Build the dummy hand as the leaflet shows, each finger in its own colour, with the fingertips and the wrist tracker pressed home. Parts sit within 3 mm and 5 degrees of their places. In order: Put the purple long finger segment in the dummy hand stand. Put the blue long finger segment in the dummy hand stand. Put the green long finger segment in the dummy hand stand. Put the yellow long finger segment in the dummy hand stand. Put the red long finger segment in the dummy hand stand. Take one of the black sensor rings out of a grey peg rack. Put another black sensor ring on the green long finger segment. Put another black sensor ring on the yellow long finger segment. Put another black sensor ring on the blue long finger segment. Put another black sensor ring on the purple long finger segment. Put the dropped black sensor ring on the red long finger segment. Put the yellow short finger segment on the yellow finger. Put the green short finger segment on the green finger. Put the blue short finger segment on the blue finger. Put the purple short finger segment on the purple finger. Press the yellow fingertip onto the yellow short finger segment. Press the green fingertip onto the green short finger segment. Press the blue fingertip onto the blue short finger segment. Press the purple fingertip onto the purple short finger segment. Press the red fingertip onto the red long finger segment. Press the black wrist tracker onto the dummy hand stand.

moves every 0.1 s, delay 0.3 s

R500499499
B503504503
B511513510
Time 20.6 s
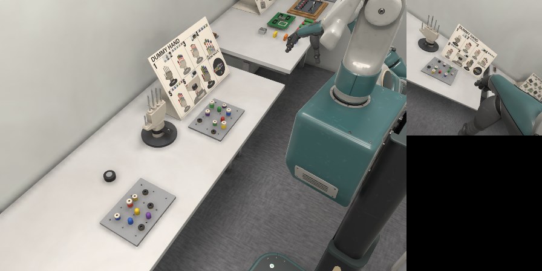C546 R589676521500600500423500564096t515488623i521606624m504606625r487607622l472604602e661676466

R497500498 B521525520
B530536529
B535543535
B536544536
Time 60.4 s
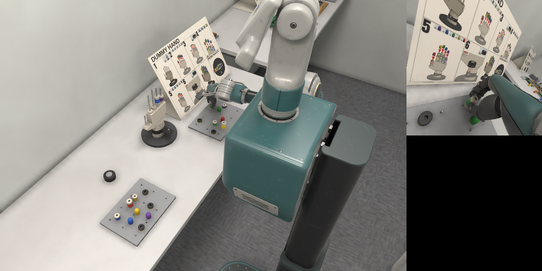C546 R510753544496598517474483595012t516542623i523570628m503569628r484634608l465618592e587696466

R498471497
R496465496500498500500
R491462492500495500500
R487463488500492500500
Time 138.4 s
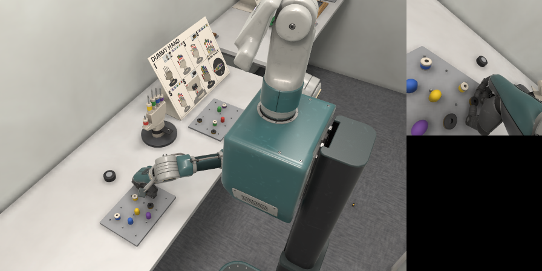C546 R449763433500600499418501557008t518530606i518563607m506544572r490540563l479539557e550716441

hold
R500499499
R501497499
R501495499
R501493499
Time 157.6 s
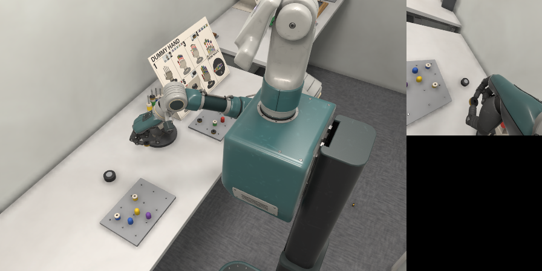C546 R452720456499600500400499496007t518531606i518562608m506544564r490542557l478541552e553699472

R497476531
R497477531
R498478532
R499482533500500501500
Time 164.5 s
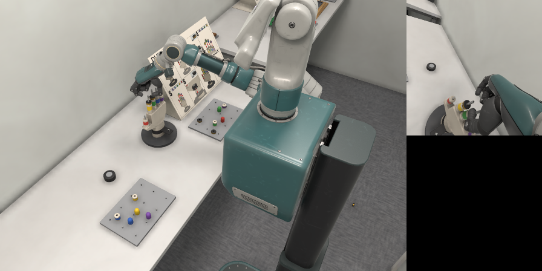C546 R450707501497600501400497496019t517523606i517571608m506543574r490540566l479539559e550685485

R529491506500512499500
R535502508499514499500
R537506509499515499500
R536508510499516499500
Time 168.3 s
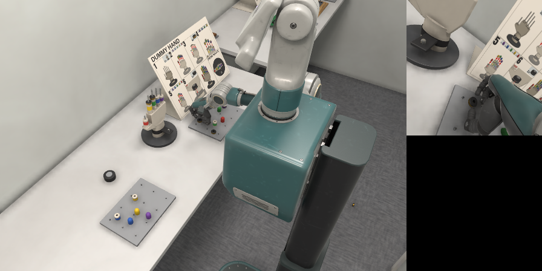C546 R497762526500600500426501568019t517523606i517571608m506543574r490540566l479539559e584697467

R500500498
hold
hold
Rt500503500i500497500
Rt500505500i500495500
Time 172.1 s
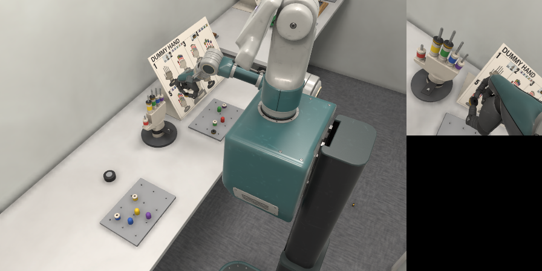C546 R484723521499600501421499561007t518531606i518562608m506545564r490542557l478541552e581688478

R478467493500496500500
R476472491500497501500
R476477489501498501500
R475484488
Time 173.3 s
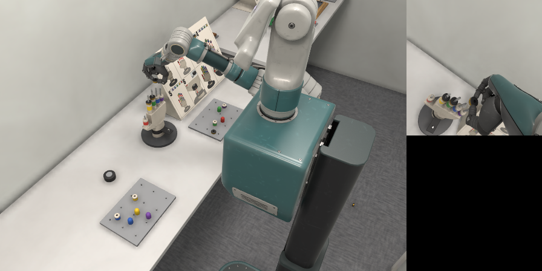C546 R457699512498600502415498553007t518531606i518562608m506545564r490542557l478541552e553685485

R500505498
R500505498
R500503498
hold
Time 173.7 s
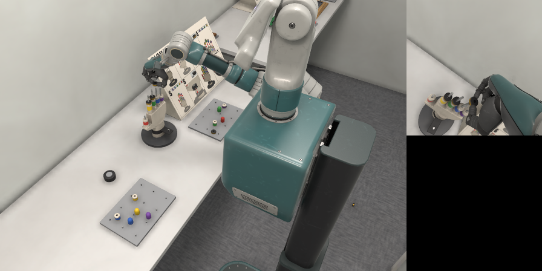C546 R456702511498600502415497553007t518531606i518562608m506545564r490542557l478541552e553686484

R500500498
hold
hold
R500500499
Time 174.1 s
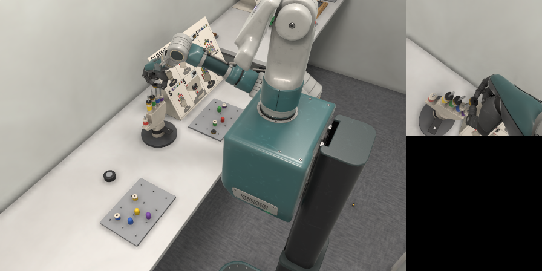C546 R456704511498600502415497553007t518531606i518562608m506545564r490542557l478541552e554687484

R500501499501500500500
R501502499
R501502498
R501501498500500499500
R500501498
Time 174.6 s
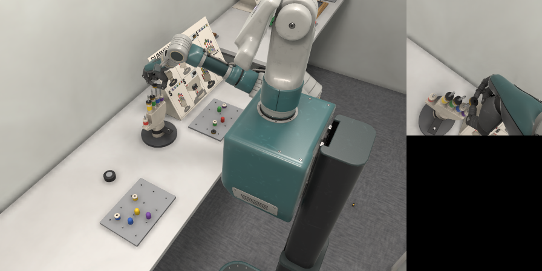C546 R456704511498600502415497553007t518531606i518562608m506545564r490542557l478541552e554687484

R499501499
R500501499
R500501499
R501501498
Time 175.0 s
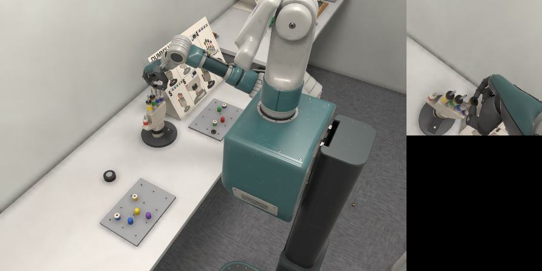C546 R456705511499600502415498553007t518531606i518562608m506545564r490542557l478541552e554687484

R500501498
R500501499
R501502499
R501503498
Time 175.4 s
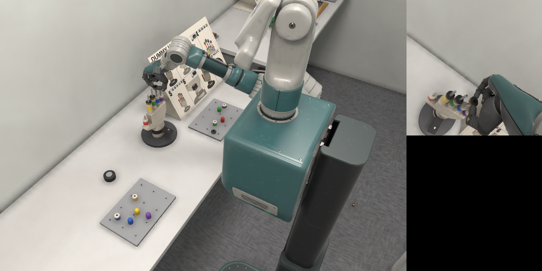C546 R456706511499600502415498553007t518531606i518562608m506545564r490542557l478541552e554687483

R500504498t499501499i501495497r500501500
R500504498
R500503499
R500503499
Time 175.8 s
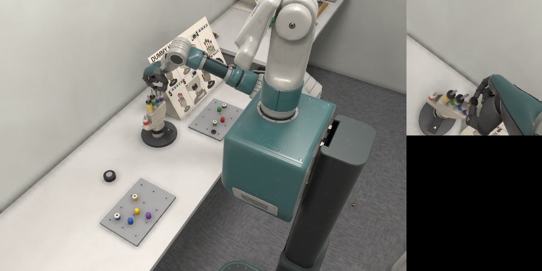C546 R456707511499600502415498553007t518531606i518562608m506545564r490542557l478541552e554688483

hold
R501501499
hold
hold
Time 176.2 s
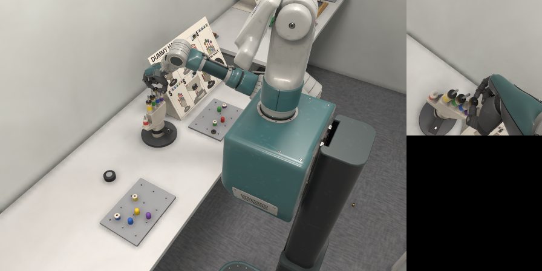C546 R456709511499600502415498553008t518530606i518562607m506545564r490542557l479541552e554688483

hold
Rt499501500i500498499
Rt500499500i500499500
Ri500501500
Rt500498500i500502500
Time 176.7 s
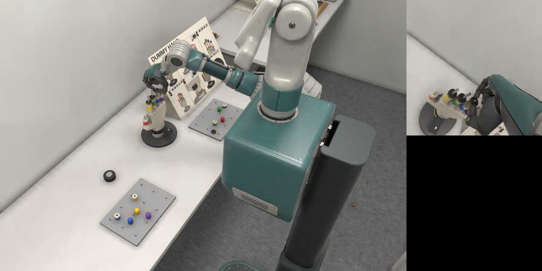C546 R456710511499600502415498553008t518530606i518562607m506545564r490542557l479541552e554688483

Rt500498500i500502500
Rt500497501i500503500
Rt499494500i499507500m500499504r500498502l500499502
Rm500500506r500498504l500499503
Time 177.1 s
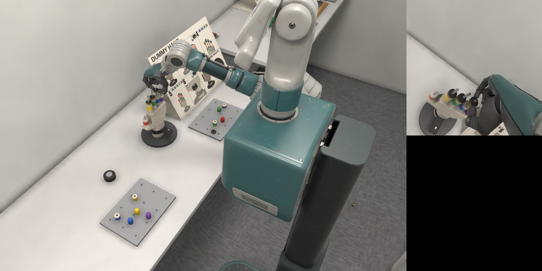C546 R456710511499600502415498553010t517529606i518563608m506545564r490542557l479541552e554688483

Rt499497499m500499507r500497504l500499503
Rm500500506r500500506l501498503
Rr500500504l501498503
Rr500501503l501499503
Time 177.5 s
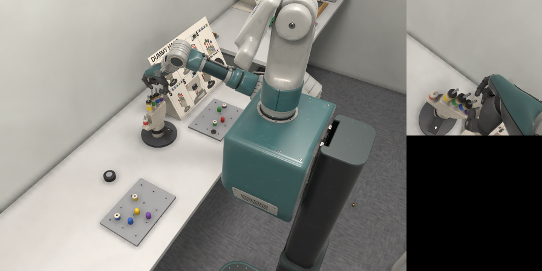C546 R456710511499600502415498553017t517524607i517568608m506544566r490541558l478541553e554688483

Rr500500502l500500502
hold
Rl500500501
R500498498m500500501l500500501
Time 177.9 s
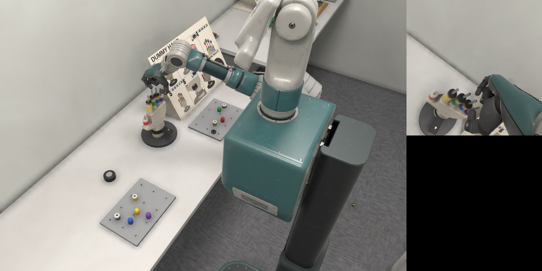C546 R456710511499600502415498553019t516523606i517571608m506544573r490540564l479538557e554688483

R500495498
R500488498
R501481499
R506478498500499500500
R515479496500495500500
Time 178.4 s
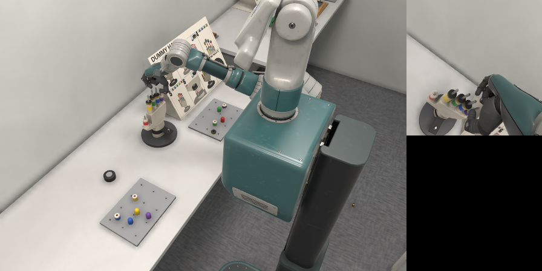C546 R456709511499600502415498553020t516523606i517571608m506544574r490540566l479539559e554688483

R527486494499491500500
R536496493499489499500
R540505493499487499500
R540511493498485499500
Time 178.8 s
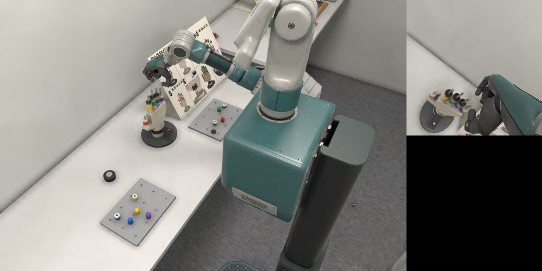C546 R460700511499600502413498548020t516523606i517571608m506544575r490540566l479539559e556685485

R537517494498484499500
R532523496499483500500
R529527497500483500500e531498489
R526530498500484500500
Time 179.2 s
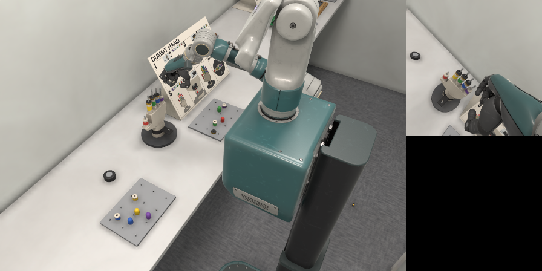C546 R477703508500600500405500530020t516523606i517571608m506544575r490540566l479539559e574681485

R524531499500484500500
R524531499500484500500
R525531499500483499500
R524531499500483499500
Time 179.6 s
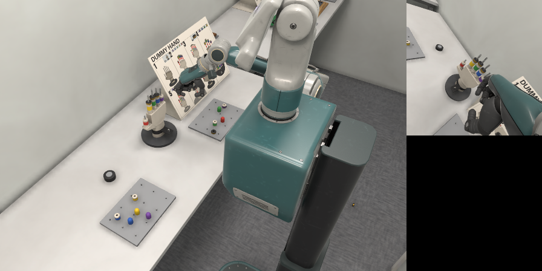C546 R488713508500600500400500509020t516523606i517571608m506544575r490540566l479539559e588679481

R524532500500483500500
R524532500500484500500
R522532499500485500500
R520534498500486500500
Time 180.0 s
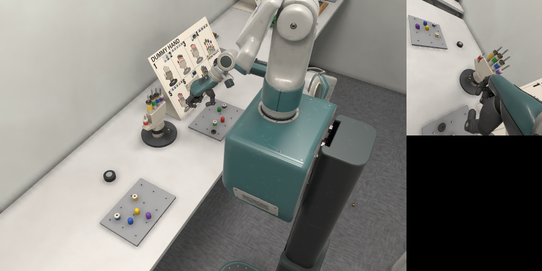C546 R498727508500600500401500484020t516523606i517571608m506544575r490540566l479539559e594680478

R516535498501489500500
R511535498501493500500
R506531499500496499500
R503525499500498499500
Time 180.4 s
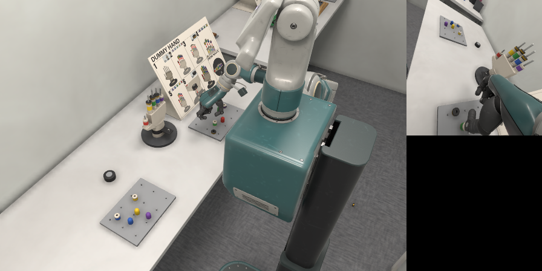C546 R508743508500600499408499461020t516523606i517571608m506544575r490540566l479539559e595683475

R501517500
R501512499
R500508498
R500506498
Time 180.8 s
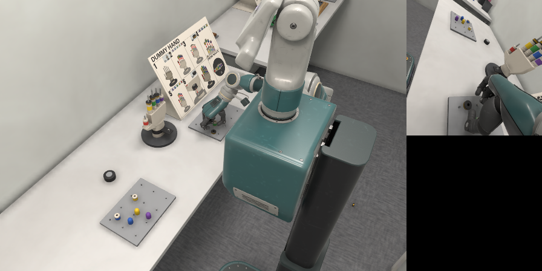C546 R511756508500600500410500456020t516523606i517571608m506544575r490540566l479539559e592688472

R500505498
R500505499
R500504499
hold
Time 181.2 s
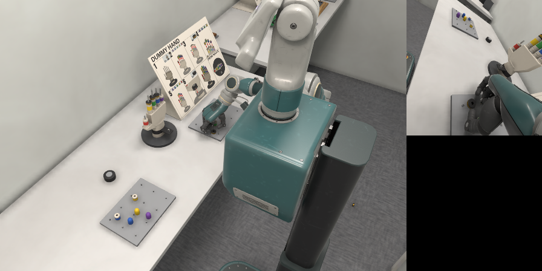C546 R511759508500600500410500456020t516523606i517571608m506544575r490540566l479539559e591690472

hold
R501499499
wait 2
R500500499
R500501499
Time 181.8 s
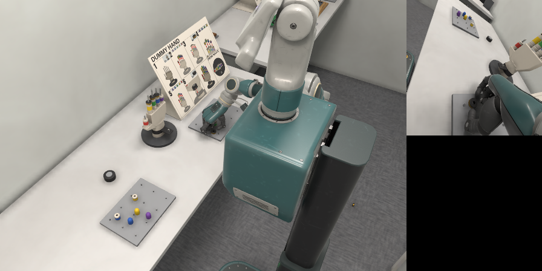C546 R511761508500600500410500456020t516523606i517571608m506544575r490540566l479539559e590690471

R499502499
R499502499
R500502499
hold
R500501499
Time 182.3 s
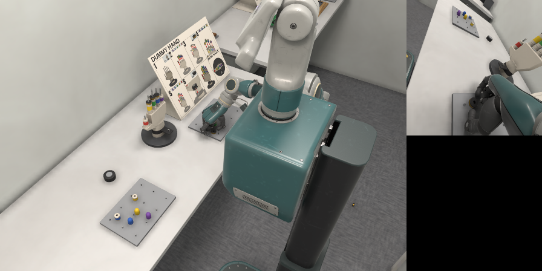C546 R510762508500600500410500456020t516523606i517571608m506544575r490540566l479539559e589691471

R500500499
hold
hold
Rt501505500i501495500
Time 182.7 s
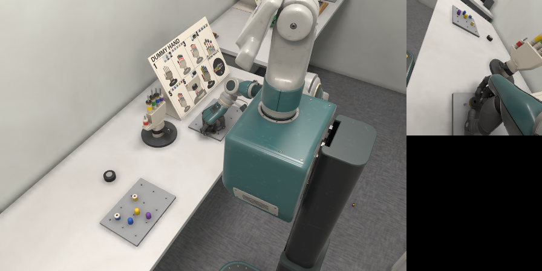C546 R510763509500600500410500456019t516523606i517571607m506544575r490540566l479539559e589691471

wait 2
Ri500495500
Rt500501500i500495500
Rt500502500i500495500
Rt500503500i500495500
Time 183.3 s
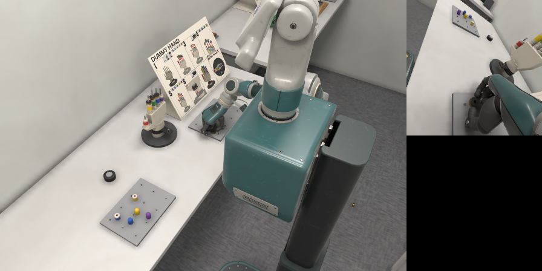C546 R510763509500600500410500456013t517527606i518566608m506544575r490540566l479539559e589691471

Rt500500499i500499500
Rt500502499i500497498m500500498r500500498l500501499
Ri501497498m500500497r500500497l501500497
Rt501504499i501496498m500500497
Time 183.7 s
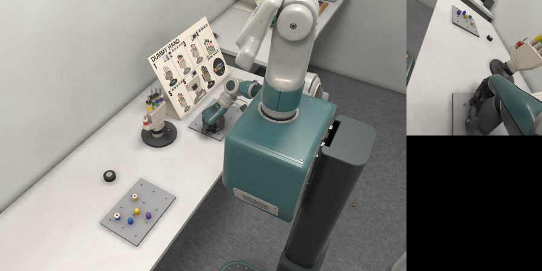C546 R510763509500600500410500456009t517528606i518562608m506544575r490540566l479539559e589691471

Rm500500497r500500497l501501497
Rt500503499m500500497r500500497l500500498
Rm500500497l500500498
Rm500500497r500500497l500500498
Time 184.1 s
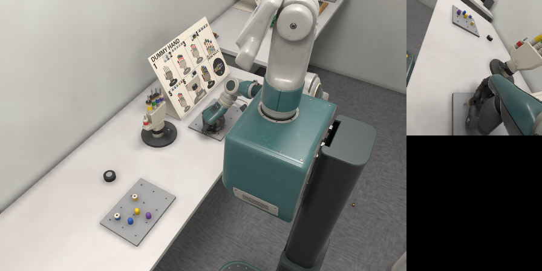C546 R510763509500600500410500456008t517529606i518561608m507544572r490540564l479539557e589691471

R500499499
R500497499m500500497r500501498
R500494498m500500497l500501499
R501490498
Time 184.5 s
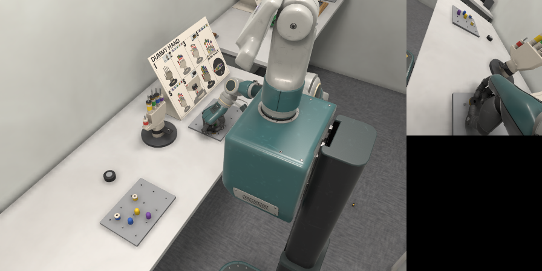C546 R510762509500600500410500456007t518530606i518562608m507544569r490540561l479539555e589691471

R501486498i501495498m500501499r500501499l500501499
R500482499
R499478499
R498474499500501501500
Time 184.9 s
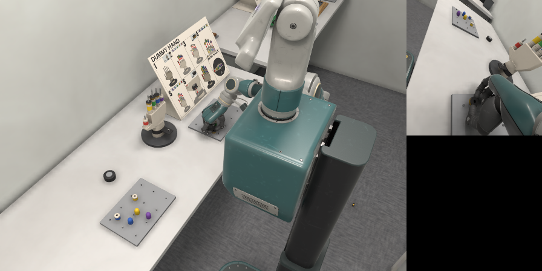C546 R510761508500600500410500456007t518531606i518562608m507544565r490541559l479540553e590690471

R496471499500504501500
R492469499500508500500
R487469501500511500500
R483471501500514500500
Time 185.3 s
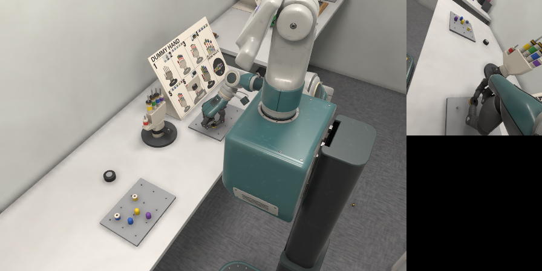C546 R510751509500600500410500456008t518531606i518562608m507545565r490541558l479541552e593687473

R480473502500515500500
R479475502500516501500
R480476502500516501500
R481475503501516501500
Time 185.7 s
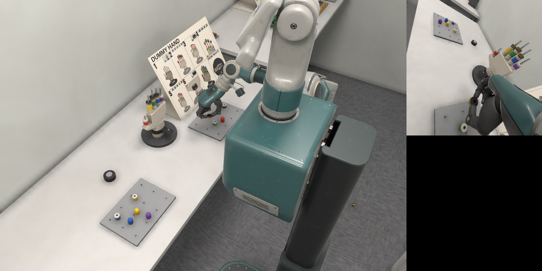C546 R505739509500600500404500471008t518531606i518562608m507545565r490541558l479541552e595683475

R481475502501516500500
R480476502500516500500
R480476502500516501500
R479477501501516501500
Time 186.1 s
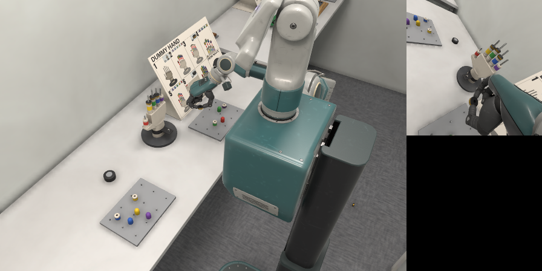C546 R497730510499600500400499491008t518531606i518562608m507545565r490541558l479541552e593681477

R480477501501517501500
R480477501500517500500
R480477502500516500500
R479477502501516501500
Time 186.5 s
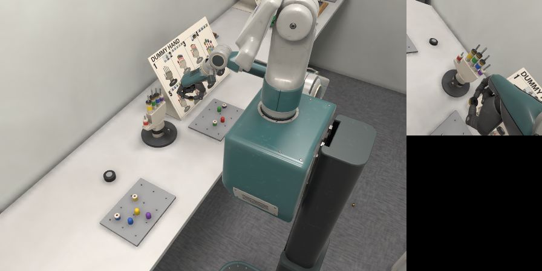C546 R487719512499600501402499518008t518531606i518562608m507545565r490541558l479541552e588682480

R476478502501514501500
R472480503500512500500
R470486504500508500500
R471492503500504500500
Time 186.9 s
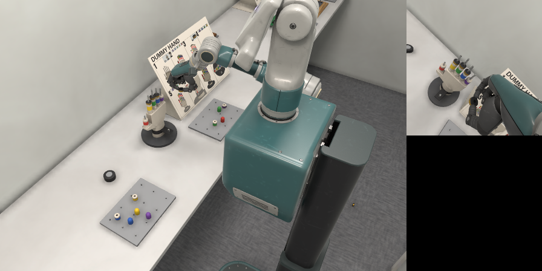C546 R478709513499600502409498541008t518531606i518562608m507545565r490541558l479541552e578683483

R475496502
R480498502
R486501501
R493506500501500501500
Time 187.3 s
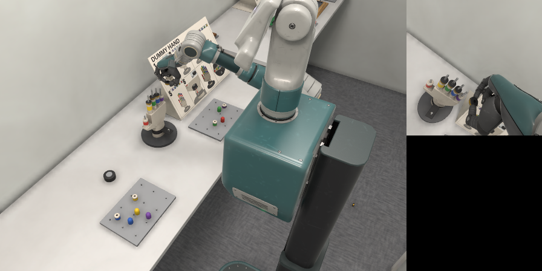C546 R466703515499600502415498552008t518531606i518562608m507545565r490541558l479541552e563685485

R497508499
R500507498
R500505498
R501505499
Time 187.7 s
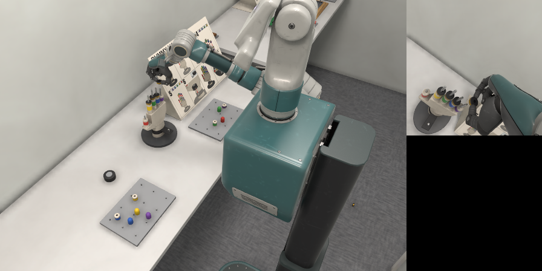C546 R459704516499600502415498552008t518531606i518562608m507545565r490541558l479541552e556686485

R501505499
R501504498
R500502498
hold
